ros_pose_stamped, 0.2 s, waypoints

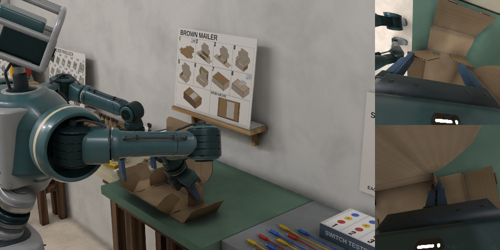R 512 -103 37, 52 -1 -85, -1 -100 0, 2. L 441 110 77, 7 0 -100, 100 -1 7, 110. Base. Camera -481 -1338 768, 59 75 -30, 78 -62 -2
right_pose: {position: {x: 0.5119, y: -0.1027, z: 0.0367}, orientation: {x: 0.962, y: -0.005, z: 0.272, w: 0.002}}
right_gripper: {position: 0.0023}
left_pose: {position: {x: 0.4414, y: 0.1104, z: 0.0774}, orientation: {x: 0.710, y: 0.703, z: 0.024, w: 0.024}}
left_gripper: {position: 0.1100}
base: {forward: 0.0000, left: 0.0000, turn_left: 0.000}

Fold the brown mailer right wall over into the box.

right_pose: {position: {x: 0.5120, y: -0.1027, z: 0.0366}, orientation: {x: 0.962, y: -0.004, z: 0.272, w: 0.002}}
right_gripper: {position: 0.0000}
left_pose: {position: {x: 0.4556, y: 0.1096, z: 0.0787}, orientation: {x: 0.717, y: 0.696, z: 0.020, w: 0.018}}
left_gripper: {position: 0.0992}
base: {forward: 0.0002, left: -0.0002, turn_left: 0.000}
